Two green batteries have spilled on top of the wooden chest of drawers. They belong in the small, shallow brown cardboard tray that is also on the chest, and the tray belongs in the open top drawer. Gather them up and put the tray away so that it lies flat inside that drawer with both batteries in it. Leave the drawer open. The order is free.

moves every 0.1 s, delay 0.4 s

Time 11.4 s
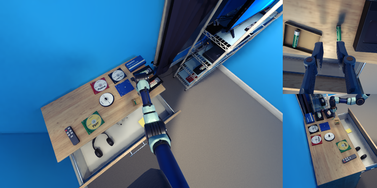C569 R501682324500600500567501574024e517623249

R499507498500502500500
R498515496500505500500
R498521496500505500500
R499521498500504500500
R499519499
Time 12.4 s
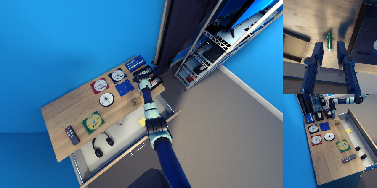C569 R504691326500600499565500576024e518620252

hold
R500501500500500500476
hold
hold
R500500499
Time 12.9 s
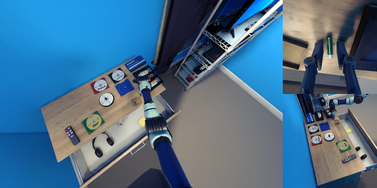C569 R504695326500600500566500575024e518620253

hold
hold
hold
hold
R500489500
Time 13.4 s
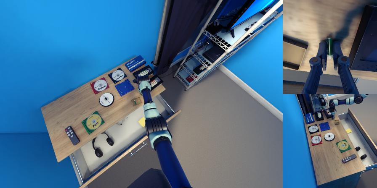C569 R503695326500600500566500575009e518620253

R500478499500501500500
R496472495500508500500
R490474487499516500500
R480481473499523500500
R473489463499527500500
R475496463499525500500
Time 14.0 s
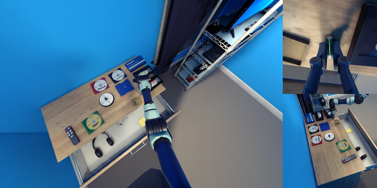C569 R504691326500600501566499575009e518621251

R482499475499517500500
R492500488499509501500
R497500496
hold
hold
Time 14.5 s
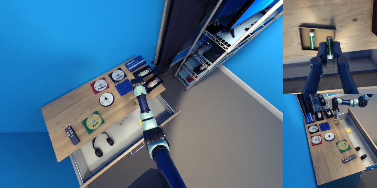C569 R494682313501600501589499545009e516629240

hold
hold
R502508501
R504516501
R505520501
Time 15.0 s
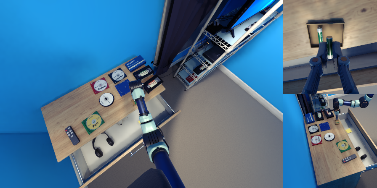C569 R492682310500600500592500538009e515630237

R503519501
R501518501
R500515500
R500511500
R500508500
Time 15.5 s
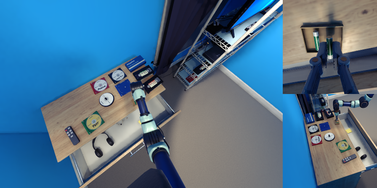C569 R493688310500600499593500538009e516631237

hold
R500501500
hold
hold
hold
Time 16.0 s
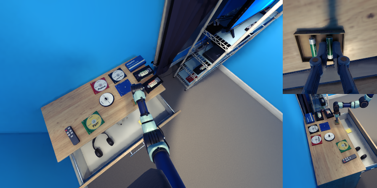C569 R493695311500600500592500538009e516630238

R500500500500500500515
R500500500500500500508
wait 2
R500498500
R500490500
R500482500500500500540
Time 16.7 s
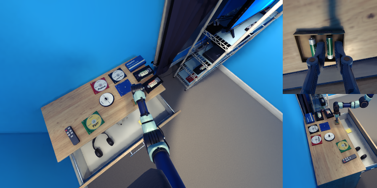C569 R493695311500600500592500538017e516631238

R497477499500500500540
R494477498500500499540
R491485497500500499540
R491493497499500500540
R494498498499500500540
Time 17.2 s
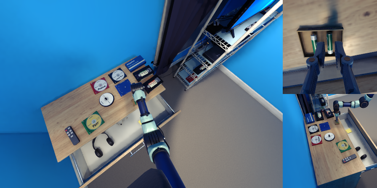C569 R493689311500600500593500538020e516631237

R498499499500500500531
R500500500
hold
R500502500
R500511499
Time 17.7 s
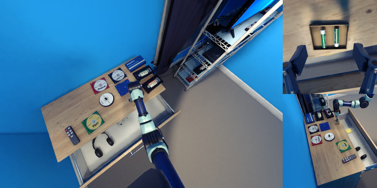C569 R490684309500600500592500538085e514631237

R500522499
R500526499
R499524499
R500518499
R500513500
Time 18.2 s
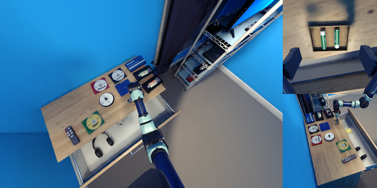C569 R490687309500600500592500538096e514631237

hold
R500502500
hold
R500500500500500500470
hold
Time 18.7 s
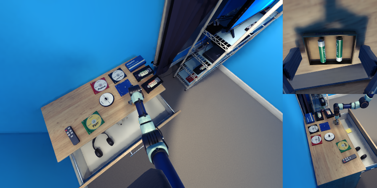C569 R490697309500600500592500538096e514631237

hold
hold
hold
hold
hold
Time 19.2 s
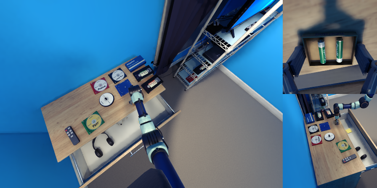C569 R490697309500600500592500538079e514631237

hold
R500493500
R500485499
R499477496500499500500
R496475490499498500500
R493478480499497500500
R490484470499496500500
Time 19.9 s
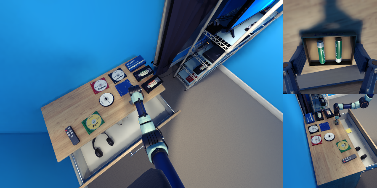C569 R490697309500600500593500538079e514631237

R486492458499496500500
R483498451499496500500
R482500445499495500500
R482500445499495500500
R483500447499495500500
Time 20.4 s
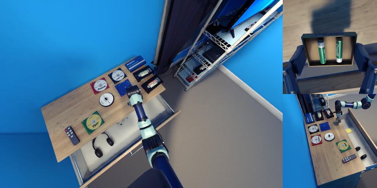C569 R483687298500600501591500542079e510636227

R483502448499495500500
R486507455499496500500
R488514466499497500500
R491525476499497501500
R495537482499496501500
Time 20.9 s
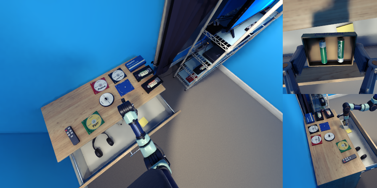C569 R478684276500600501587499549079e518640211

R498547489500496501500
R499554494500497500500
R499557498
R499555500501499501500
R500555500
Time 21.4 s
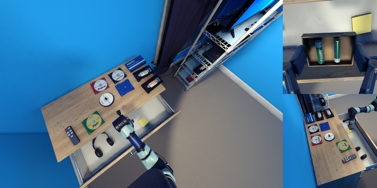C569 R473694259501600500584500555079e523642202

R501554500
R500547501
R500539500
R499527499
R499518499
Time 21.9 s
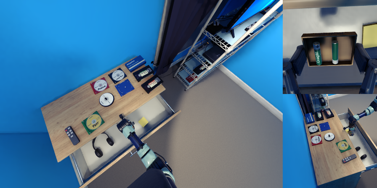C569 R473722257501600499582500557079e521642203

R500508500
hold
R500500500
hold
R500501500
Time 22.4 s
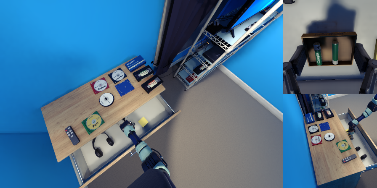C569 R472740257500600500582500557079e515640210

R500506500
R500512500
R500514500
R500512500
R500509500
